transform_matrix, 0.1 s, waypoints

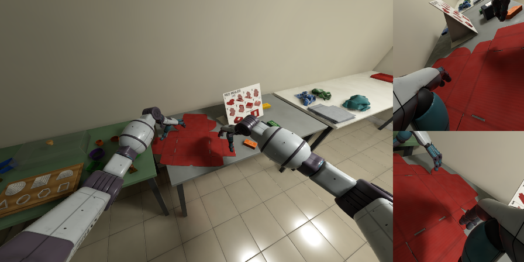R 752 -194 882, -1 0 -100, 93 36 -1, 119, tips 21 -14 152, 30 130 154, 6 130 155. L 869 169 843, -1 1 -100, -70 71 1, 119, tips 21 44 130, 30 -160 130, 6 -160 131. Base. Head 0 42. Camera 157 0 1515, 74 0 -67, 0 -100 0
right matrix: -0.361 0.933 -0.006 0.752 0.933 0.361 -0.004 -0.194 -0.001 -0.006 -1.000 0.882; gripper: 0.119; thumb: 0.021 -0.014 0.152; index: 0.030 0.130 0.154; middle: 0.006 0.130 0.155
left matrix: -0.710 -0.704 -0.007 0.869 -0.704 0.710 0.008 0.169 -0.001 0.011 -1.000 0.843; gripper: 0.119; thumb: 0.021 0.044 0.130; index: 0.030 -0.160 0.130; middle: 0.006 -0.160 0.131
base: 0.000 0.000 0.000
head: -0.002 0.735

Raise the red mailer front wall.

right matrix: -0.330 0.944 0.001 0.795 0.944 0.330 -0.001 -0.206 -0.002 0.001 -1.000 0.871; thumb: 0.021 -0.013 0.152
left matrix: -0.700 -0.714 -0.002 0.879 -0.714 0.700 0.008 0.190 -0.004 0.007 -1.000 0.845; thumb: 0.022 0.044 0.130; middle: 0.006 -0.160 0.132
head: -0.006 0.735
